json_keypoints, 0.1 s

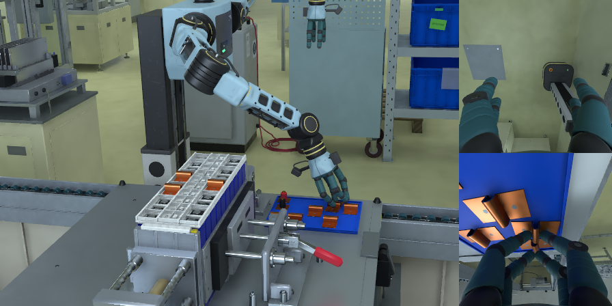R 528 -381 33, 46 -8 -88, 16 99 0, 11, tips 19 -13 131, 19 14 131, -19 7 131, -19 -9 131. L 370 342 337, 0 0 -100, 0 -100 0, 112, tips 19 66 131, 19 -66 131, -19 -66 131, -19 66 131. Base. Camera 666 -2009 734, -25 91 -33, 97 25 -3
{"right": {"points": [472.0, -371.3, 139.2, 525.1, -395.9, 33.3, 530.0, -365.6, 33.2], "thumb": [18.6, -12.7, 131.4], "index": [18.6, 14.2, 131.0], "middle": [-18.6, 6.5, 131.0], "ring": [-18.6, -8.8, 130.8]}, "left": {"points": [370.7, 342.6, 457.2, 370.5, 276.6, 337.2, 370.4, 408.3, 337.1], "thumb": [18.6, 66.1, 131.0], "index": [18.6, -66.2, 131.0], "middle": [-18.6, -66.2, 131.0], "ring": [-18.6, 66.1, 131.0]}, "base": [0.0, 0.0, 0.000]}

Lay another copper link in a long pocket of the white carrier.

{"right": {"points": [472.0, -371.3, 139.1, 525.9, -390.6, 33.2, 529.1, -370.8, 33.1], "thumb": [18.6, -4.2, 127.8], "index": [18.6, 3.2, 126.6], "middle": [-18.6, -4.5, 125.5], "ring": [-18.6, 2.2, 125.9]}, "left": {"points": [370.5, 342.5, 457.3, 370.4, 276.6, 337.3, 370.3, 408.3, 337.2]}}
